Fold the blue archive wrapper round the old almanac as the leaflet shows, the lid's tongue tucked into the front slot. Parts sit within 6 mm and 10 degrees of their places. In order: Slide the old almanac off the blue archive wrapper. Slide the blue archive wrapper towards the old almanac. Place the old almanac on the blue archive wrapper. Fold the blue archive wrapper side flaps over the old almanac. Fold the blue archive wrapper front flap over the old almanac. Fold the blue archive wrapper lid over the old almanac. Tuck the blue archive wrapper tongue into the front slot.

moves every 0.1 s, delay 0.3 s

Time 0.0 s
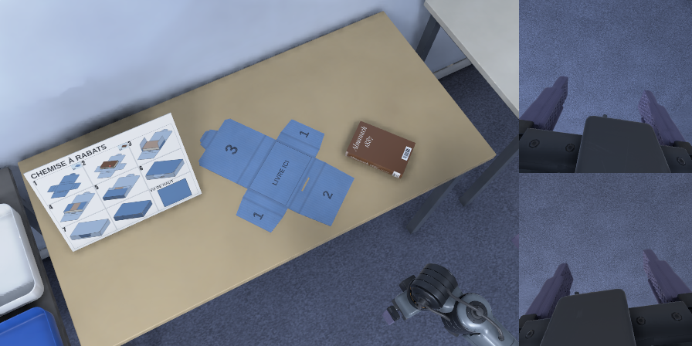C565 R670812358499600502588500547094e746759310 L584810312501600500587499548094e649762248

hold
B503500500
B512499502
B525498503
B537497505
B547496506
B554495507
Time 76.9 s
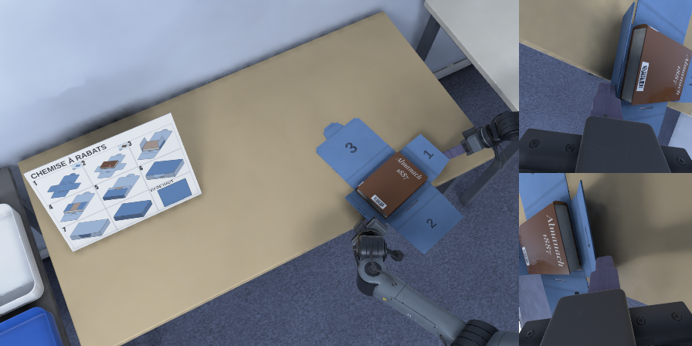C565 R645870442435576495563557554000e739800393 L579870385516577561562444555000e620800289

hold
R491504506503500496500 L493503507497500503500
R482507512506500493500 L484506513494500507500
R473507518509501492500 L479506523492500510500
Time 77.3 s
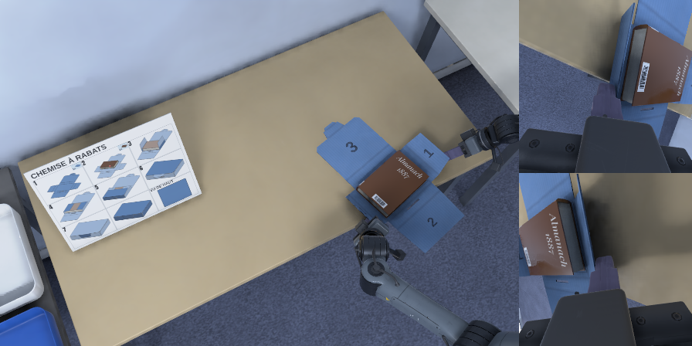C565 R644871441434575497562557554000e739801391 L580871386514577562562444555000e622800289

R469508520512502492500 L481508528491500511500
R469508519512501491500 L485511531491500511500
R470512515511501490500 L489514531491500510500
R474514508509501491500 L495514527491500509500
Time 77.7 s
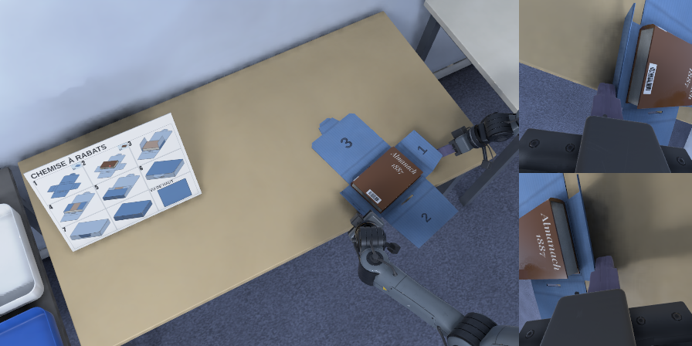C565 R637873446441580503567547558000e733801394 L574872391508582556566454559000e618798294

R479511500508500494500 L498503522493500508500
R484508492506500496500 L506500516496500505500
R489505488 L511497512499500502500
R494494496500501500500 L507494505501500500500
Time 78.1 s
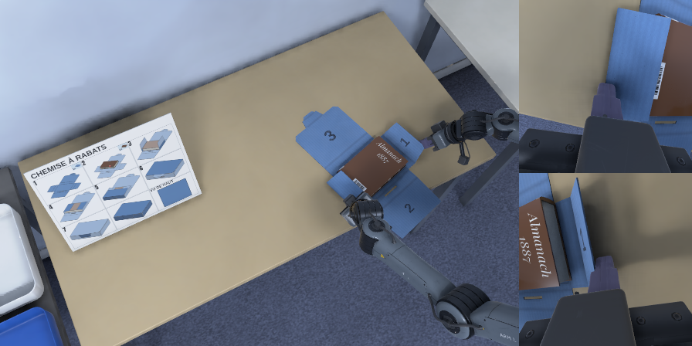C565 R626875454451585518573529562000e723800399 L567876403495589545572472564000e612790308

R493494495498500502500 L509493507503500498500
R492495493497500504500 L510495508504500496500
R491497491496500505500 L510497509505501494500
R491500491495500505500 L511499509505501494500
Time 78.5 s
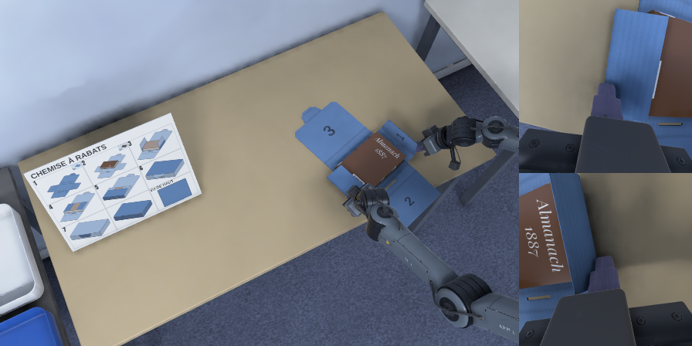C565 R621875452454586522574523564000e720800398 L569875407491591541573478565000e613789312

R493500493495500505500 L510500508505500495500
R496500496 L508501506503500496500
R497500497499499502500
hold
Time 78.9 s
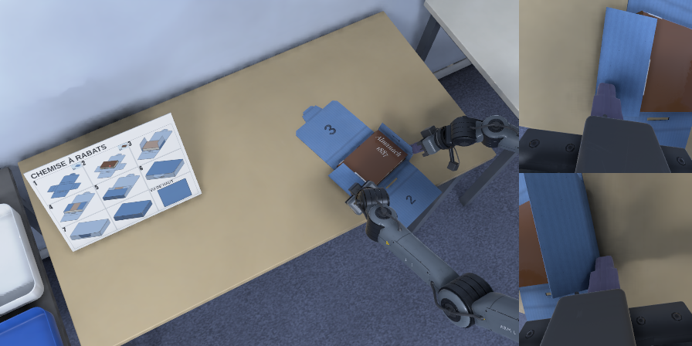C565 R618874449449584517572531562000e719801397 L572873410497588547571469563000e614789313

hold
R505500490500500501500 L511501498501501499500
R512500483500501501500 L517500492501502499500
R517500477499502501500 L522502485500503499500
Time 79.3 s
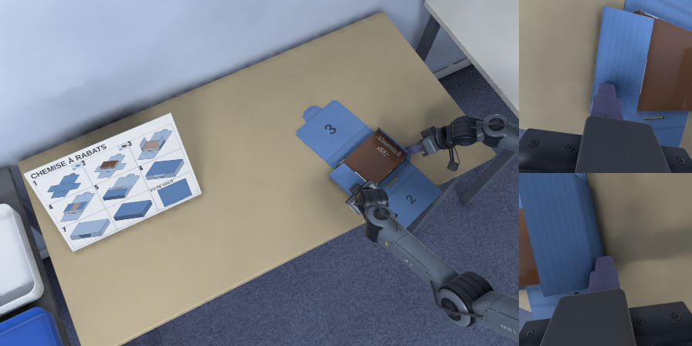C565 R618874448446583515571535561000e718801397 L573873411499588548570466563000e613789313

R518500476499502501500 L522502483500503499500
R517500476499502501500 L521502484501503499500
R517500476499502501500 L520502485501503499500
R515500478499502501500 L519502486500503499500
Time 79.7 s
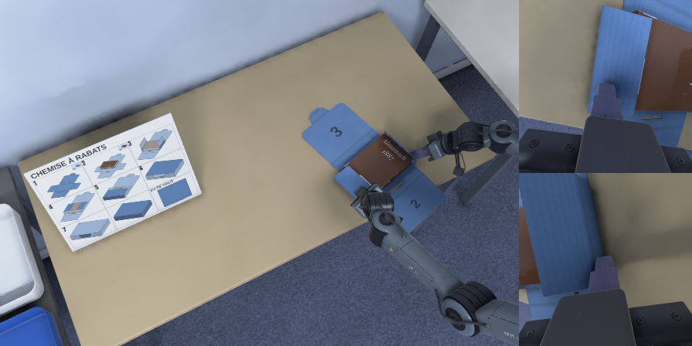C565 R624874442447583517573534559000e727802390 L578873406500587548572466561000e618795304

R512499481 L516502487499502500500
R506499488 L511500493498500502500
R501499494 L507496498496497505500
R498499498 L507494504494498507500
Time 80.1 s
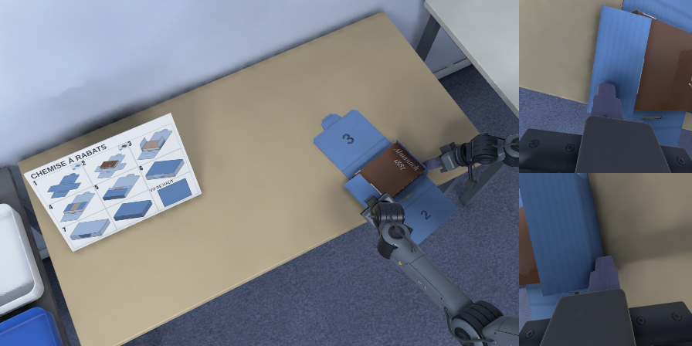C565 R632874434447583519575535556000e736803383 L585873400501587549574466558000e623799296

R498499499500500500500 L509495506493499508500
L510495508493500508500
L512497509493500508500
L513499510494501507500
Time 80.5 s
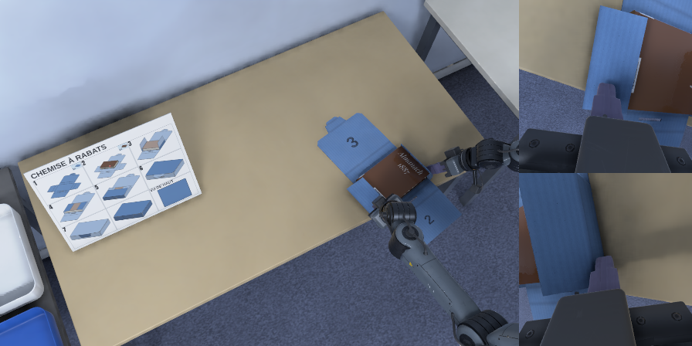C565 R633874432447583519575535556000e737803382 L587871399494590543574475562000e624800295

L513501510496501506500
L511503509498501503500
L510504507499501501500
hold
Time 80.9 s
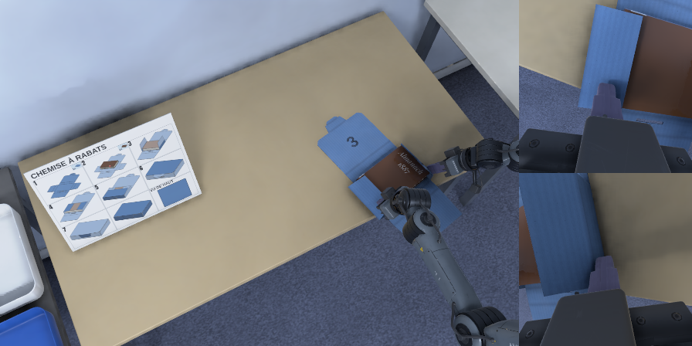C565 R633874432448583519575534556000e737803382 L590869401482593533576491564000e622798298

hold
L508504504501500499500
hold
L507504504
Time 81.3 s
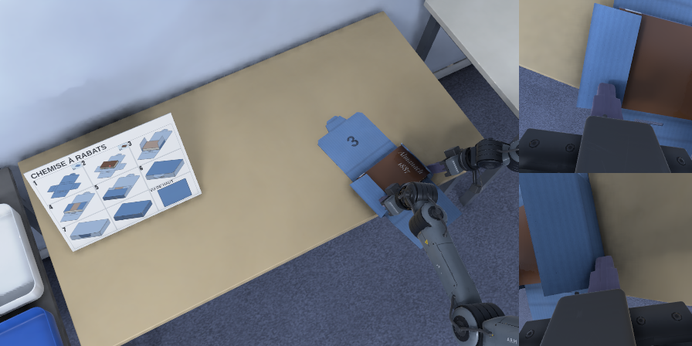C565 R633874432448583520575534556000e737803382 L592869403478593530576497565000e621797300

hold
R499499498 L505503503501501498500
R505500503499498501500 L498496501503502496500
R512500510499497501500 L488488498506503493500
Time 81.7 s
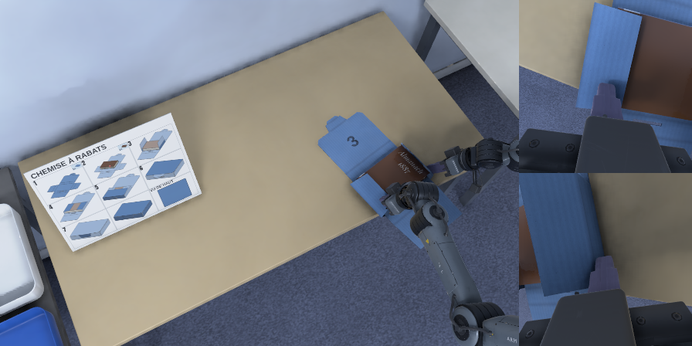C565 R633874432448583520575534556000e737803382 L592869403478593530576498565000e621797300

R513500517 L473488495507502492500
R507501522 L463495495507500491500
R495502529 L455507503507500491500e483489516
R484503534501500499500 L453516512507500491500
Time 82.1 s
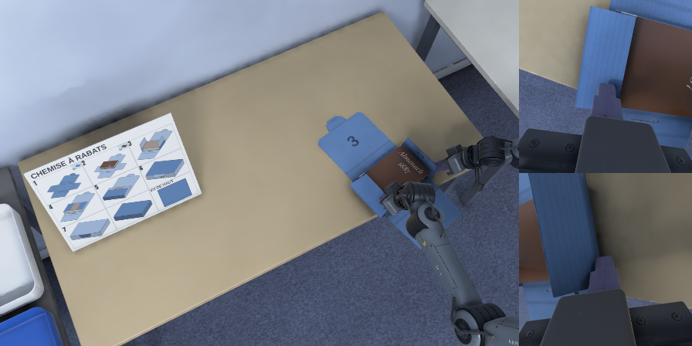C565 R636874434447583518574535558000e738802383 L590866403484593534577491563000e622798298

R478501533502500498500 L462517517506500493500
R478500528 L476517518505500495500
R482501521501500498500 L488517515503500496500e484471537
R485501515501500498500 L496513512e491474531
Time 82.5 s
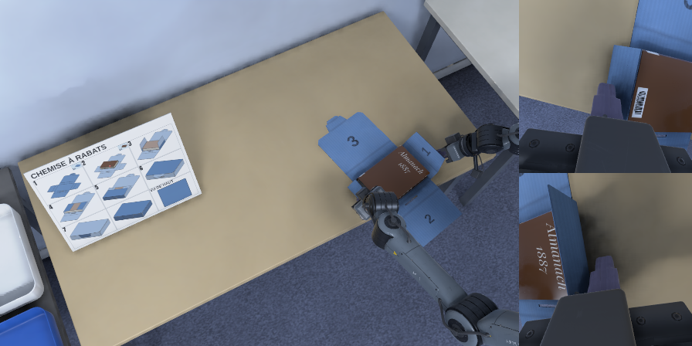C565 R634875446447583518574534558000e733802391 L572869404496590544575474561000e616793305

R488500508502500498500 L504509509e495482521
R493500500 L507504506e500492511
R496501495501500499500 L508501505
R496500496 L507497504
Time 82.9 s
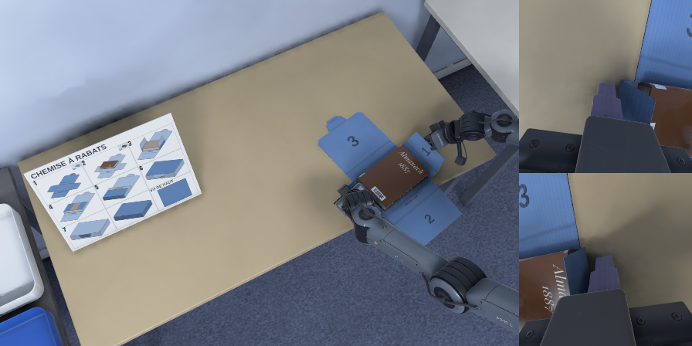C565 R625875456449584519575531559000e722800398 L565875411501587549574466559000e608781320

R495499497 L506495504
R494498495499500501500 L507494504
R493498494 L509495505
R493500494499501502500 L511496507
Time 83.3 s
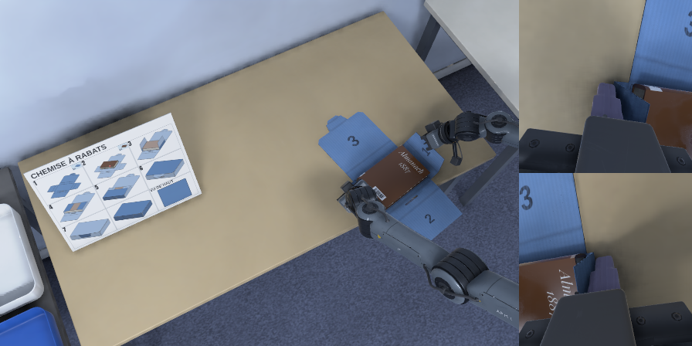C565 R623875455451585521575529560000e720800399 L568876413501588548574467559000e608780323

R493501493498500503500 L512498508
R493502493498500503500 L512501507
R493503493498500503500 L509501504500500500500
L505501502
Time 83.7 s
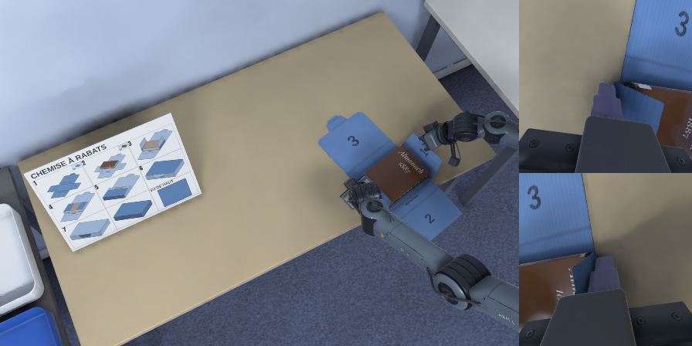C565 R620873453449584519575532558000e719800397 L571873416501588548574467559000e612783321

hold
hold
hold
R502493499500499496500 L501495499504500495500
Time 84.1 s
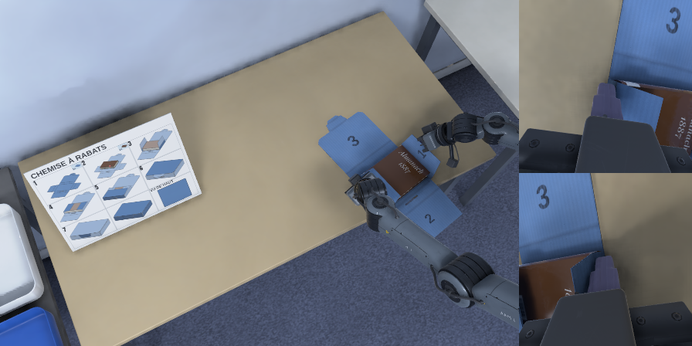C565 R618873452447583517574535558000e718800397 L573873417500588548574467559000e613783322

R504481501500498491500 L500489499507500491500e491500494
R501473502500498489500 L501486502506501489500
R497474501500498488500 L504487507505501489500
R492481497499498488500 L511491512507500491500
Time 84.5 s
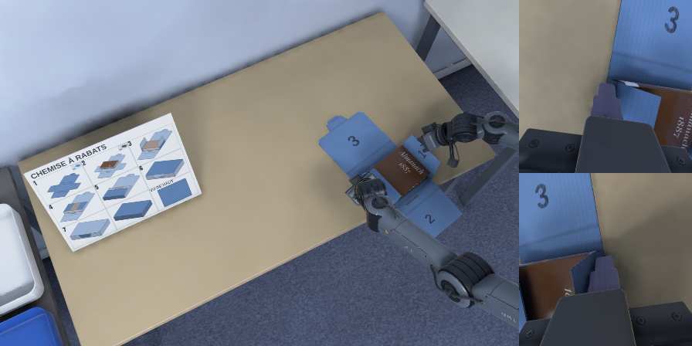C565 R619872451449584517574533558000e718800397 L574872417503587550573464558000e612783321

R487491491499498489500 L514496512507499494500
R484502488498498489500 L510502508505499496500
R485510490497499489500 L506507504503500498500
R487514492497499491500 L503505502501500499500
